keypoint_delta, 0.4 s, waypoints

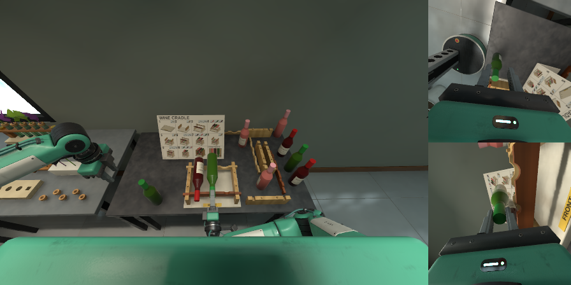R -7 677 255, -2 -2 100, 0 100 2, 26. L -397 504 268, 0 100 0, -10 0 99, 37. Base. Head 0 49. Camera 827, 0 76 65, 100 0 0

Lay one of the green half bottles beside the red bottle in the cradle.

R499513499500518500500466500 L500500500 B500500500 E501501
